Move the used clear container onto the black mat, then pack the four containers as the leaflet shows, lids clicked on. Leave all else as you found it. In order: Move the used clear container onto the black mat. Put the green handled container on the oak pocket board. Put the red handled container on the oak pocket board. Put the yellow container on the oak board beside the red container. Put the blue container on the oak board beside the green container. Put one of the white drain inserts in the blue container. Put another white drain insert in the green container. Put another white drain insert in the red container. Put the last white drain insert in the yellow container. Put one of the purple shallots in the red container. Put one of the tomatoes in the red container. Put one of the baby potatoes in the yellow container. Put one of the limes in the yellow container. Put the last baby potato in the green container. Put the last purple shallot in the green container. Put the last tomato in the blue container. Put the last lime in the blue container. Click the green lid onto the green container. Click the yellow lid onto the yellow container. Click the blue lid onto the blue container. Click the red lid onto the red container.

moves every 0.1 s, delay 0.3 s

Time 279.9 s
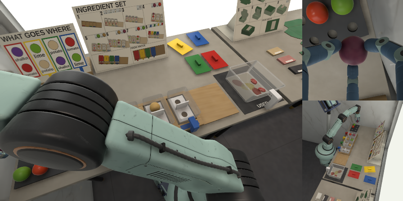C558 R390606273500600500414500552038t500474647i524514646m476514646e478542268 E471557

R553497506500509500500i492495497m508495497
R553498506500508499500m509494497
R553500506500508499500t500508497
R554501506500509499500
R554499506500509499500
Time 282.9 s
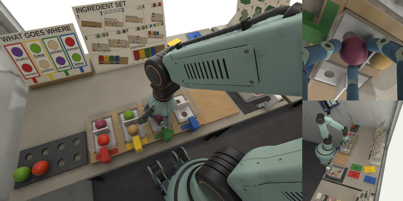C558 R509620306500600501468500595041t500473646i525515646m475515646e555508251 E471557

Rt500494502m496502501
Ri503501500m495502501
Rt500493502i504501501
Rt500493501m495502501
R500499499t500492501
R495489500i504501501m494502501
R487478500m495502501
R471477502500501501500i499500500m501500500
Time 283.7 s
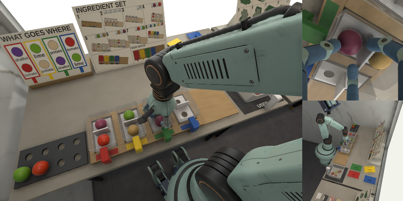C558 R509620306500600501468500595044t500471646i526515646m473516646e555508250 E471557

R456483503t500502500m503499500
R447490502499501500500t500504500m504498500
R445496500499502500500
R446499494
R449499488500502501500
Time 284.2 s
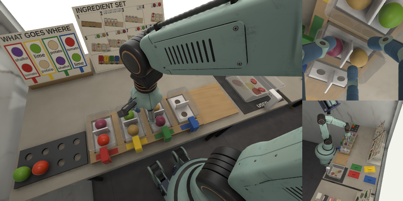C558 R492610307500600500469500595049t500467647i528516647m472516647e553508259 E471557

R450500483500502501500
R452501479500502501500
R452501475500503501500
R453501472499503501500
R454501471499502501500
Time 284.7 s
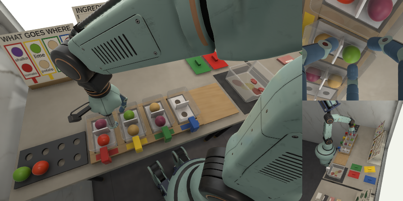C558 R463610300501600501473500596046t500469647i527516647m473515647e536510271 E471557

R454500470499502501500t500499500m499501500
R454500471499503501500
R454500471500503501500
R454502471500502501500
R454503470500502501500
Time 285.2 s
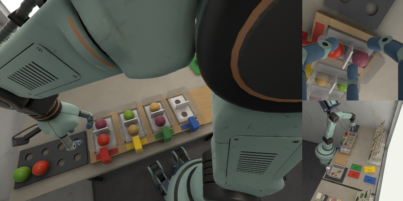C558 R437610284501600500478500598047t500468647i527516647m473516647e517515273 E471557

R455504470499503501500
R458505471499503501500
R466509478
R479511487500501501500
R490507494
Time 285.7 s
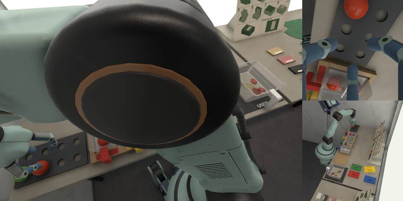C558 R413611267501600500483500599048t500468647i527516647m472516647e496525268 E471557

R497502498
hold
hold
R500510500
R499519500
R499523500
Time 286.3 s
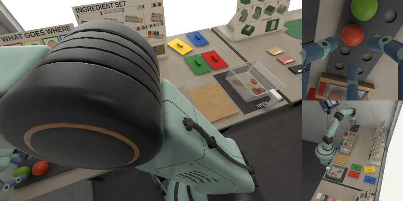C558 R407614263500600500484500599048t500468647i527516647m472516647e490529266 E471557

R500523500t500506500i496498500m505497500
R500520500
R501517500t500506499i496498500m505497499
R500510500t500506499i496497500m505497499
Rt500501500i496497500m501499500
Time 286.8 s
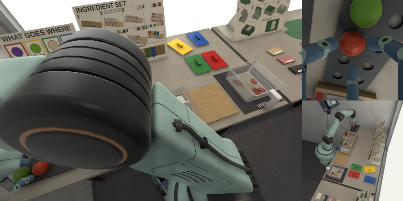C558 R407625263500600500484500599043t500471647i526515647m474515647e487532267 E471557

Rt500504499i497498499m504497499
Rt500507498i493496497m509495497
Rt500508497i493496496m510495496
Ri493496497
hold
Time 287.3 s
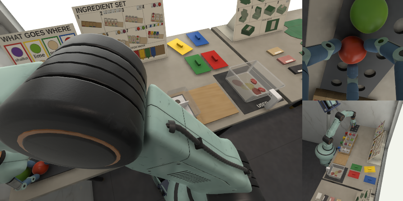C558 R406628263500600500484500599037t500474647i523513647m476513647e487532267 E471557

hold
R500489501
R500475502
R501462502t500504498i496498498m505496498
R501455500
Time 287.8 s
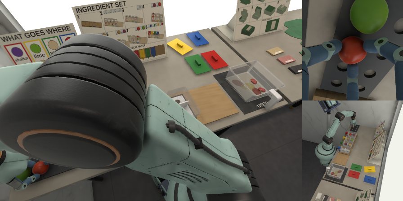C558 R407626264500600500484500599035t500475647i522513646m478513646e488532267 E471557

R502462499t500505498i495497498
R501474500i494497498m506496498
R500487501i495497499
Rt500505499m505496498
R500500500
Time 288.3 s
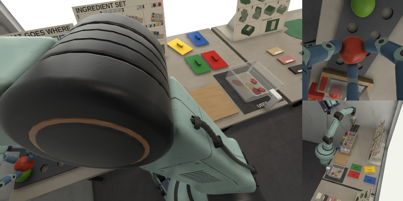C558 R407607264500600500484500599036t500475646i523513646m477513646e492527266 E471557

Ri495497498
R502500501
R511499509
R523498518500499500500
R533498525500498500500
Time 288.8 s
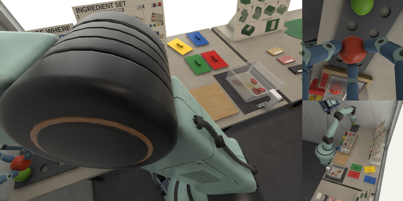C558 R407606264500600500484500599036t500474647i523513646m477513646e493527266 E471557

R540499530500498500500
R544499533500498500500t500506498i494497498m507496498
R544498534t500507497i493496497m508495497
R543499534500498499500
R541499532500498499500
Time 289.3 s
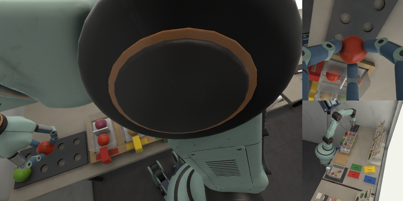C558 R426605278499600500481500598036t500475647i522513646m477513646e509518272 E471557

R542499531
R544498530501498499500
R545499530
R546500529500498499500
R547499528500498499500
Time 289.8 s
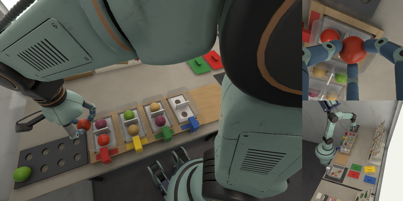C558 R450605296499600500478500598035t500475646i522513646m477513647e529512273 E471557

R546498526
R547499526501498499500
R549500525
R549500523500498499500
R549500521500498499500
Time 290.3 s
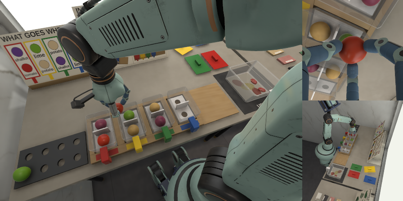C558 R476605311499600500474500597035t500475646i522513646m477513647e544509267 E471557

R550501519501498499500
R553501518501498499500
R554500518501498499500
R553499519500498499500
R553501520500498498500
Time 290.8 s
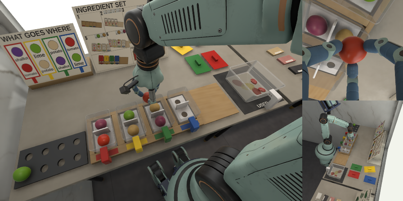C558 R505605322499600500471500596035t500475646i522513646m477513647e549508256 E471557

R549508519
R532522513501499499500
R514533505
R504532502
R500523502t500504499i495497498m507496498
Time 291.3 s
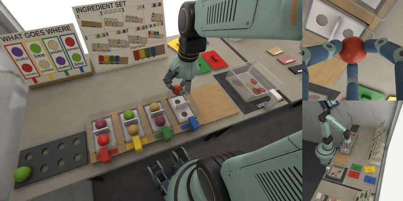C558 R530610331499600500468500595035t500475646i522513646m477513647e543508255 E471557

R500511501500500499500t500501499i498499499m502499499
R500503500t500499500i501501500m499501500
Rt500497500i503502500m497502500
Rt500497500i503502500m496502500
Rt500497500i502501500
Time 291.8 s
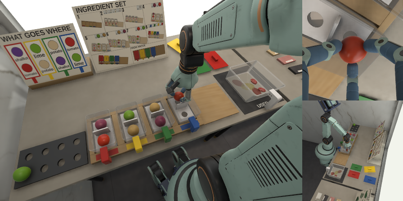C558 R531620332500600500468500595037t500474646i523513646m477513647e542508261 E471557

hold
Rm496502501
Rm496501501
Rm495502501
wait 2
R497488498m495502501
R491476496m494502501
R477474490500498500500t500499500m499500500
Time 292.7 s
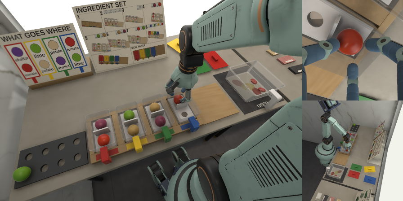C558 R531620332500600500468500595042t500471646i525515646m475515646e542508261 E471557

R463479485500497500500i501501500m502499499
R455486483500497500500t500499500
R453494480499497501500
R452498478499497501500t500499500m501500500
R451500477499496501500
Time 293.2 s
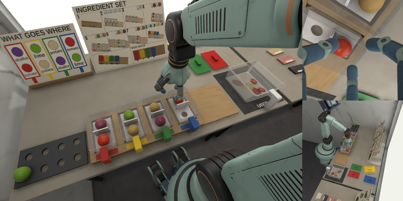C558 R516608326501600501465500593045t500470646i526515646m472516646e547508254 E471557

R452500478499496501500
R452499478499497501500t500499500i501500500
R451499477500497502500
R451500477500497501500
R451501477499497501500
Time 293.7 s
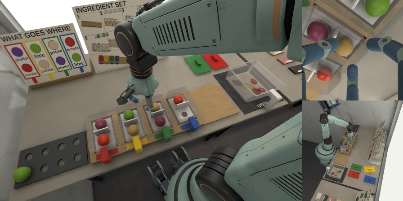C558 R489607313501600500459500591046t500469646i526516646m473515646e548508262 E471557

R451501477499496501500
R451501476499496501500
R451501475499496501500
R452501475499496501500
R452501474499497501500
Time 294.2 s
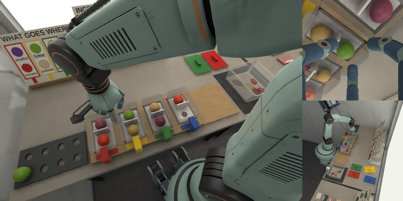C558 R463607301501600501453500588047t500468646i527516646m473515646e536510271 E471557

R453501473499497501500
R453501473500496501500i501500500m499501500
R453501472500496501500
R454501471499496501500
R455501472499496501500
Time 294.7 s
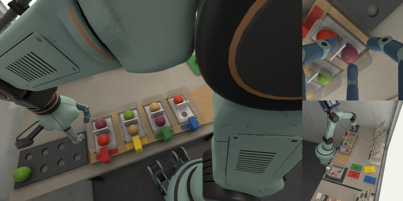C558 R437607287501600501447500585047t500468646i527516646m473516646e517515273 E471557

R455501473500496501500
R455502473500496501500
R456503472500497501500
R457507472500497501500
R459511473499496501500
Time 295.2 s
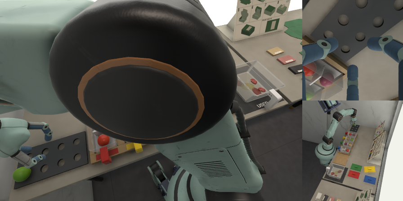C558 R412608271501600500441500581048t500468646i528516646m472516647e496525269 E471557

R471516480
R485518489500499501500
R494511495500499501500
R498504499
hold
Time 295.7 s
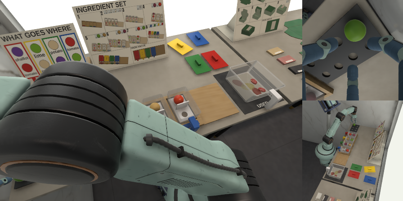C558 R394614259501600500437500578048t500468646i528516646m472516646e480539263 E471557

hold
R500509500
R500518501
R500523501
R501523500t500504500i496498500m504497500
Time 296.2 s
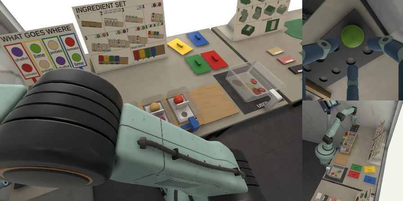C558 R393617259500600500437500578048t500468646i528516646m472516647e479539263 E471557

R500520500
R500516500t500504500
R500509500t500504500i496498500m504498500
R500503500t500499500i500501500m501499500
Rt500503499i496498499m504498499
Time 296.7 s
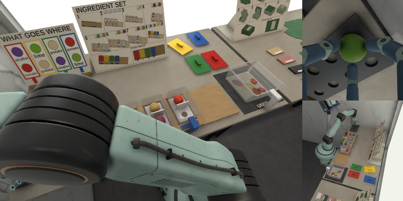C558 R393628259500600500437500577041t500472646i525514646m475514647e477542263 E471557

Rt500506498i492495497m508495497
Rt500507498
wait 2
R500488501
R500473501
R500460500
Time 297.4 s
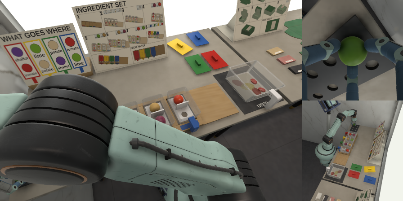C558 R393629259500600500437500577038t500472646i523513646m477513646e477542263 E471557

R500455500
R500461500
R500474500
R500487500
R500496500
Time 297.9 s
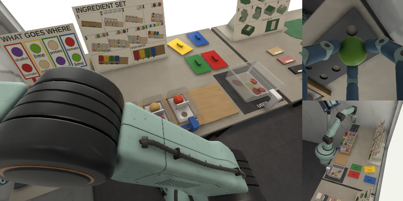C558 R393609259500600500437500577038t500472646i523513646m477513646e480538263 E471557

hold
hold
R512499506500501500500
R526498513500502500500
R540497519500503500500
R546498522500504500500
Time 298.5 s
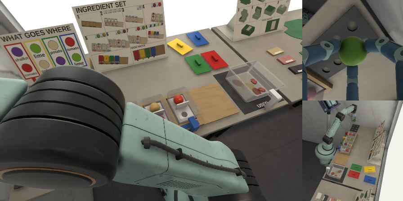C558 R394606259500600500437500578038t500472646i523513646m477513646e482536263 E471557

R549499524500504500500
R549499524500504499500
R548498523500504499500
R548499522500504499500
R549499522500504499500
